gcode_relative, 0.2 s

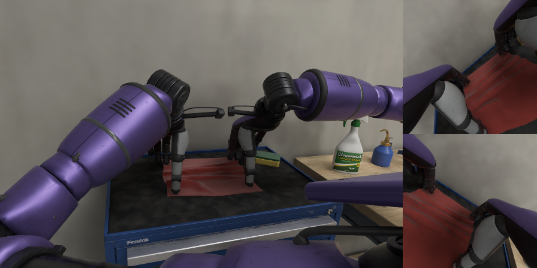R 791 137 25, 2 1 -100, 99 -12 2, 168, tips 27 -13 216, 37 182 218, 7 183 219, -22 184 213, -49 181 180. L 797 381 25, 2 -2 -100, -99 12 -2, 168, tips 27 13 216, 37 -180 219, 7 -183 220, -22 -184 213, -48 -177 182. Camera 12 541 431, 90 -29 -32, -29 -96 5

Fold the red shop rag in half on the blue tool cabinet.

T2 M100 (thumb) 1.3 0.3 -0.1
